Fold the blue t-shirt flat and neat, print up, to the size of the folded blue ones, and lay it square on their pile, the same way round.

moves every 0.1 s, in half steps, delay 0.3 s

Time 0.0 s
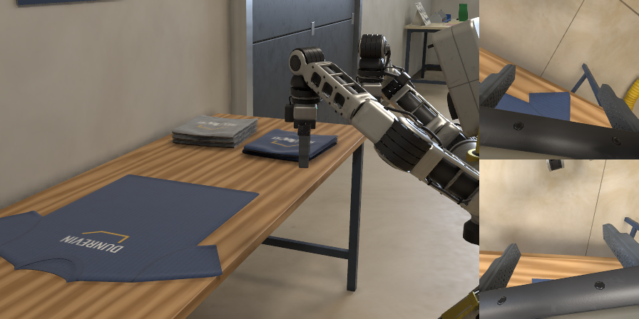C517 R584599640500600500486500401110e610578698 L537600580500600500487500401110e578578530

hold
R500496500 L500496500
R500488500e500488500 L500488500e500488500
R500476500e500474500 L500476500e499474498
R500466500e501464502 L500464500e499464498
R500456500e500458500 L500456500e501458502
R500448500e500454496 L500448500e502454505
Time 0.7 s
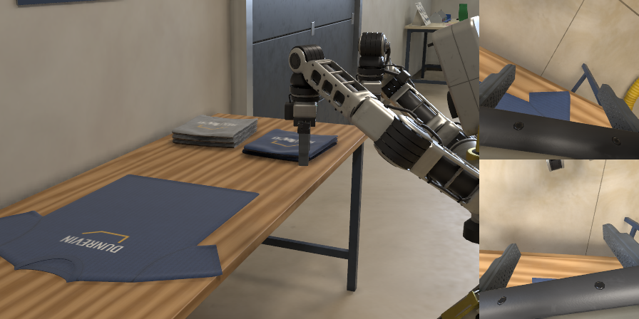C517 R584598640500600500487500401110e610577698 L537599580500600500486500401110e578577530

R500452500e501456497 L500452500e502456504
R500458500e500460500 L500458500e500458500
R500458500e500458500 L500458500e500458500
R500460500e500458500 L500460500e500458500
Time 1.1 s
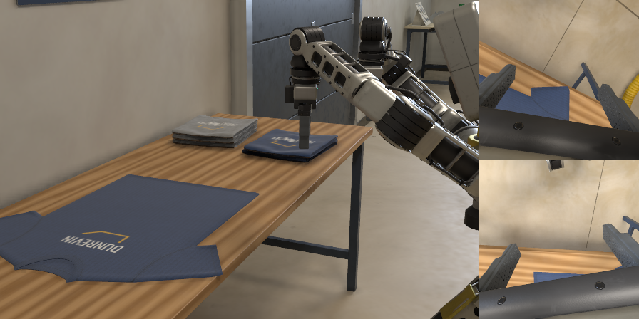C517 R584587640500600500486500401110e610568698 L537588580500600500486500401110e578568531

R500460500e500460500 L501460502e500460500
R500458500e500460500 L500458500e500460500
R500458500e499458498 L500458500e500460500
R500462500e500460500 L500462500e499460498
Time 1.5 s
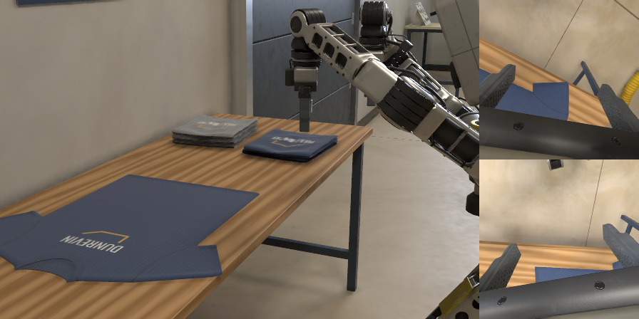C517 R584578640500600500487500401110e610559698 L537579580500600500486500401110e578559531

R500460500e500460500 L500460500e500460500
R500460500e500460500 L500460500e500460500
R500460500e500460500 L500460500e500460500
R500462500e500460500 L500462500e499460498
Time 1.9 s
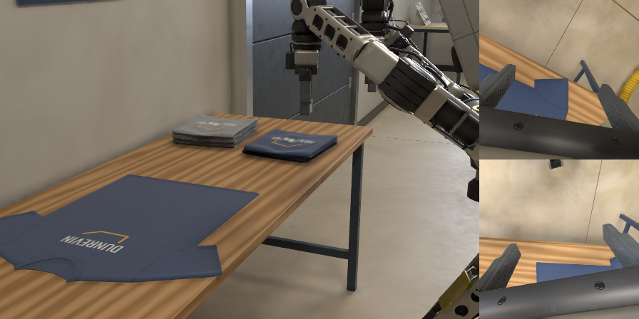C517 R584569640500600500487500401110e610550698 L537570580500600500486500401110e578550531

R500460500e500460500 L500460500e500460500
R500462500e500462500 L500462500e500460500
R500470500e499464503 L500470500e498464496
R500482500e500474504 L500482500e497474493
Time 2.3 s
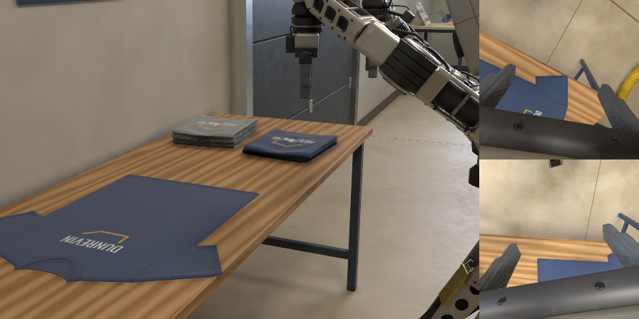C517 R584561640500600500487500401110e610541698 L537562580500600500486500401110e578541531

hold
hold
hold
hold
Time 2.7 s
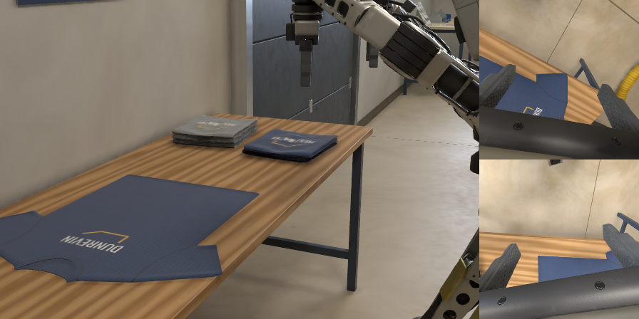C517 R584555640500600500487500401110e610534698 L537556580500600500487500401110e578534530

hold
B501500502
B505500510
B512500523
B521501538
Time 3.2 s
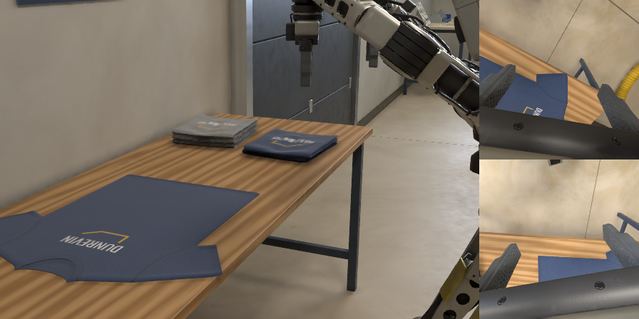C517 R584555640500600500487500401110e610534698 L537556580500600500487500401110e578534530

R497502497 L497502497 B528501550
B533502560
R499500498 L498500496 B536502568
R499498498 B539503572
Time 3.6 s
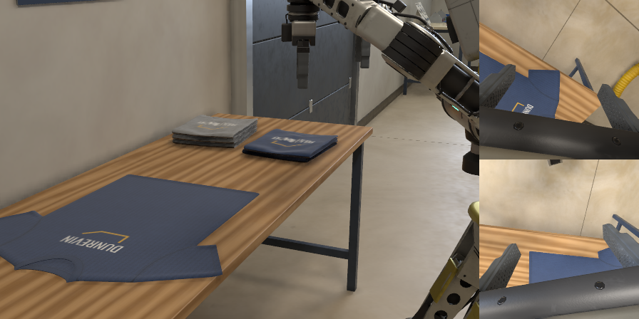C517 R577555636500600500493500400110e599534696 L534556573500600500493500400110e577534525

B539503573
B538502570
B535502565
B530502556
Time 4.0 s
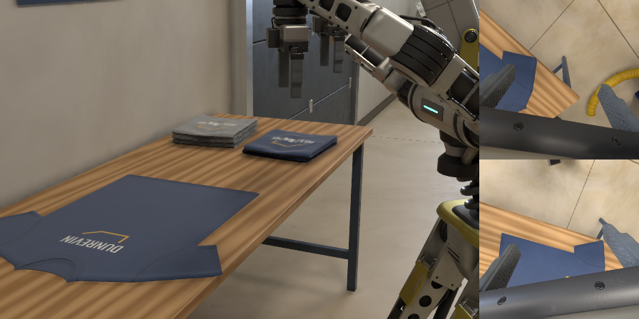C517 R553555617500600500515500401110e565534682 L524556545500600500515500401110e578534511

B524501546
B517500533
R502500504 L502498504 B510500518
B504500503
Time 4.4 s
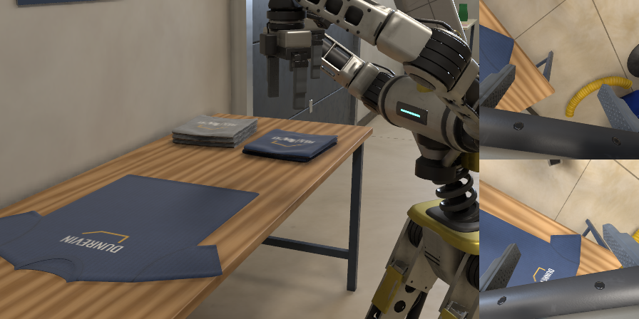C517 R537555599500600500532500405110e535534663 L522556524500600500532500405110e581534498

R502500504 L500498504 B506500490
B513500479
B521500468
B529499458
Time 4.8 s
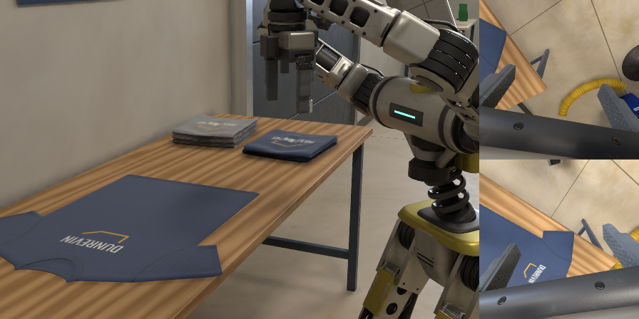C517 R533555592500600500538500407110e526534655 L521556516500600500538500407110e582534493

R498500501 L498502501 B535498448
B540498440
L497502503 B545497433
B548497428
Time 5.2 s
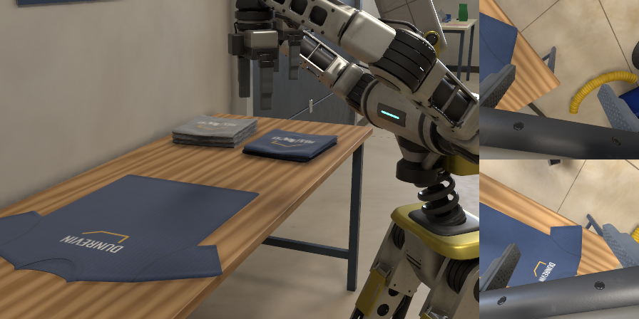C517 R524555598500600500527500404110e524534661 L504556524500600500527500404110e565534495

R499500503 B550497424
B551496422
L501498502 B552496422
B551496423
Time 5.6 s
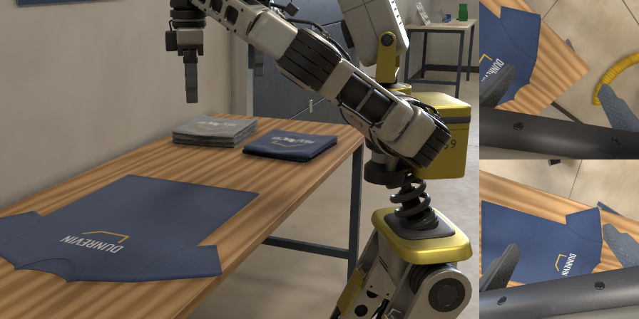C517 R510555610500600500510500400110e521534673 L478556540500600500510500400110e529534502

B548497426
B545497431
B541497438
B536498446
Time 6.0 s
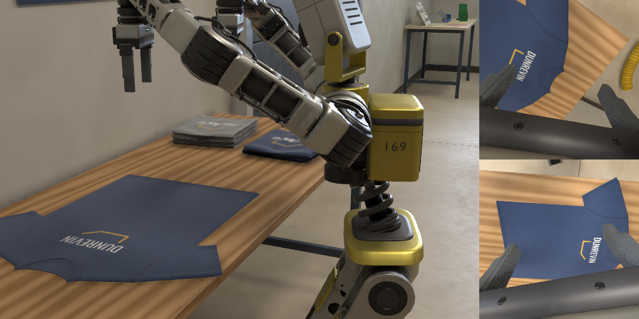C517 R494555631500600500484500401110e522534687 L445556573500600500484500401110e489534519

B530499454
R501500497 L503500497 B523499464
B516500476
L501498497 B508500488
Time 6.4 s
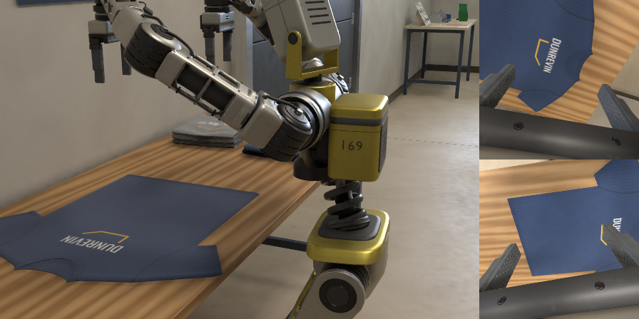C517 R488555647500600500468500405110e524534699 L429556597500600500468500405110e460534540

R500498496 L500498496
hold
hold
hold
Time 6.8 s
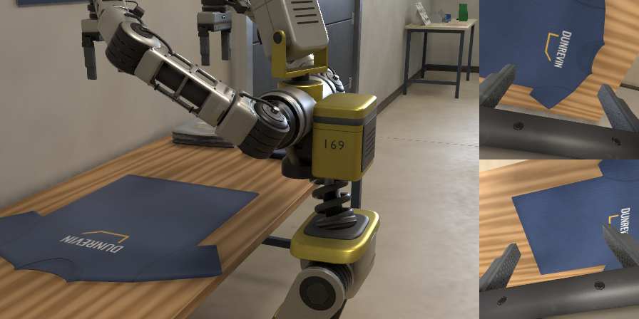C517 R485555654500600500460500408110e526534703 L423556609500600500460500408110e449534550

hold
R500508511500506500460e514498507 L500508491500494500460e502496486
R501516522500512500460e529496511 L501516482500488500460e505492472
R502522530500514500465e535498515 L503522477500486500462e505492463
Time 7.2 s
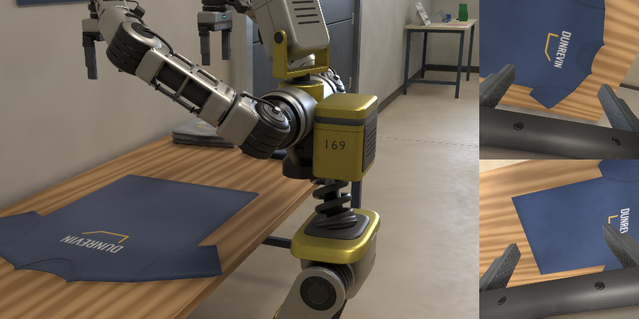C517 R485555654500600500460500408110e526534703 L423556609500600500460500408110e449534550

R501524532500516500500e530506517 L502526475500484500500e506492460
R501528537500520500500 L500530471500480500500e510492458
R500530539500522500500 L501534469500478500500e509494457
R501534541500524500500 L502536466500478500500e504502456
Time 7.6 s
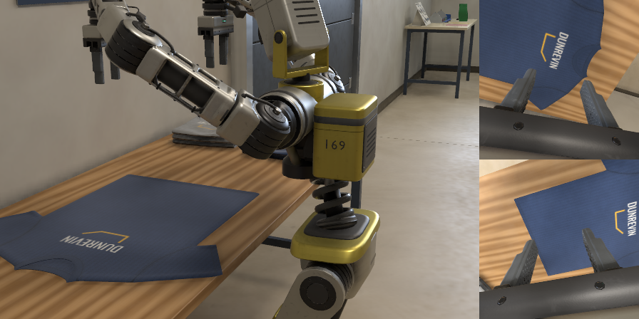C517 R486559659500600500453500412060e531533705 L424560605500600500468500405060e450532545

R502538543500526500500 L501538464500476500500e502510455
R502542548500528500500 L501542462500474500500
R502544548500528500500 L501544462500472500500
R502546548500530500500 L502548462500470500500
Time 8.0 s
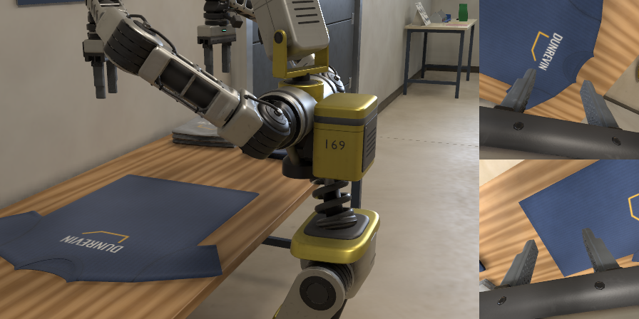C517 R486566667500600500438500421060e536537710 L424567598500600500484500401060e451531536

R502548549500532500500 L502552460500468500500
R502552549500534500500 L500554461500468500500
R502556548502534499500 L501556462499468498500
R502558548502534499500 L502558462499466498500
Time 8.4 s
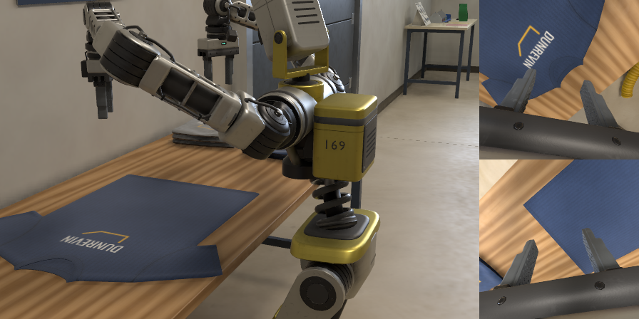C517 R486576678500600499422500437060e542544715 L424578590499600500506500400060e452535526

R501560546500536500500e532526512 L501560462500464500500
R502562543501536502500 L500560465501464502500
R503562540501536502500 L500562467500464500500
R504564538500538500500 L499564470500464500500
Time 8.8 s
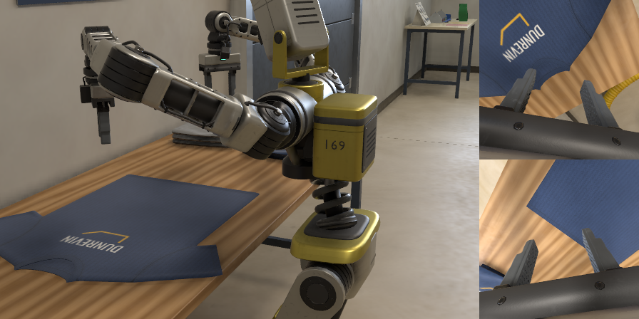C517 R487588688501600500409500459060e548552719 L425590581500600500531499405060e452541516

R503566536500538500500 L498566472500464500500
R503566531500538500500 L499566474500464500500
R502566528500538500500 L499564478500462500500
R503566525500536500500 L498564481500464500500e502518486
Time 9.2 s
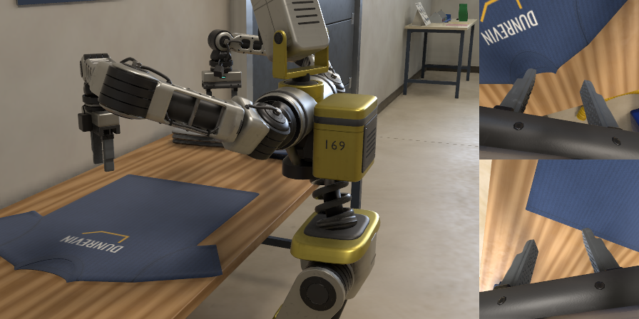C517 R487602697500600500401500486060e554558721 L425604575500600500556500417060e453547509

R504564523500536500500 L497564484500466500500e501516488
R505564515500536500500 L498564486500466500500e498524490
R503564512502532499500 L497562488500470500500e494534492
R502562510503524501500 L496560491500480500500
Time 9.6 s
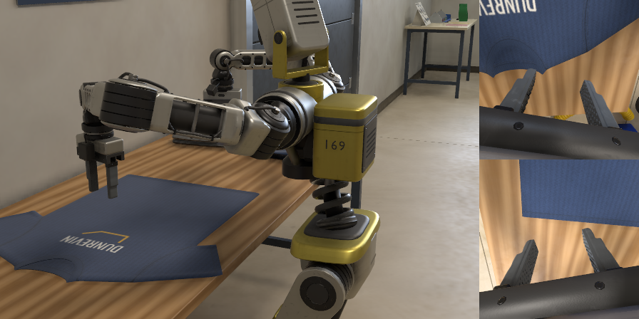C517 R488617703500600499401500514060e557564722 L424618570500600500576500435060e453553505

R502560510501514502500 L497558493500490500500
R503558507500508500500 L498558495500494500500
R503558507500506500500 L498556495
R502556505 L498552495501496502500e494532501
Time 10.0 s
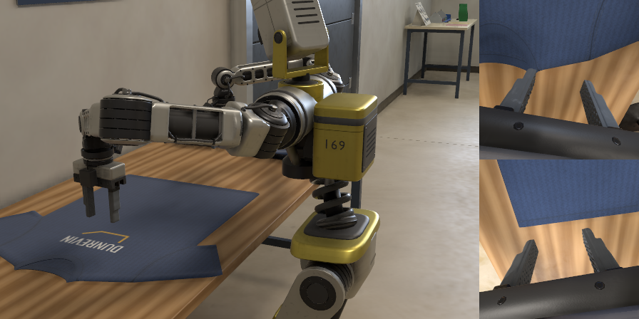C517 R488629705501600500406500534060e558567723 L424630568500600500587500450060e452559504

R503552503500504500500 L498548496501496502500e498532495
R501548502500504500500e494506501 L498546496500496500500e494522505
R502546504500504500500e489502500 L498544496500496500500
R502542504501504502500e494506501 L499540498
